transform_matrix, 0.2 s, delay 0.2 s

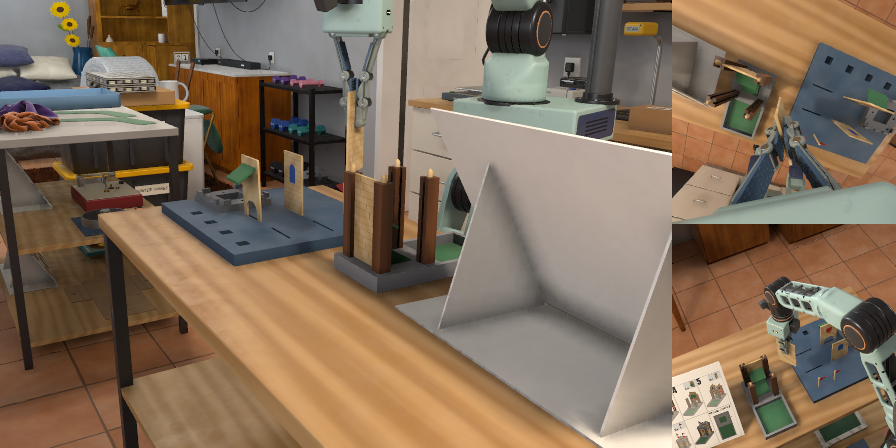R 532 -13 1050, 0 -1 -100, 34 -94 0, 3. Base. Camera 1335 655 1183, -72 -63 -29, -66 75 1
matrix: 0.942 0.336 -0.002 0.532 0.336 -0.942 -0.005 -0.013 -0.004 0.004 -1.000 1.050; gripper: 0.003
base: 0.000 0.000 0.000

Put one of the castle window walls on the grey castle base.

matrix: 0.999 0.047 -0.005 0.543 0.047 -0.999 -0.002 0.018 -0.005 0.001 -1.000 1.074; gripper: 0.000
